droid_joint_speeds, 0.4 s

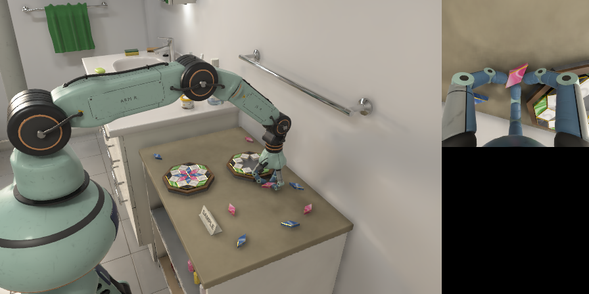R joints -3 74 53 0 49 -85, 650 39 3, 0 0 -100, 4 100 0, 21, tips 0 -24 133, 20 11 132, -7 5 133. Torso joints 319. Base. Camera 73 -761 732, 37 78 -51, 90 -43 -1

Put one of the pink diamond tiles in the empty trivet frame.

[0.00, 0.00, 0.00, 0.00, 0.00, 0.00, 0.74, 0.000, -0.002, 0.001, 0.000, 0.002, -0.001, -0.035, 0.020, -0.001, 0.000, 0.000, 0.000, 0.000]
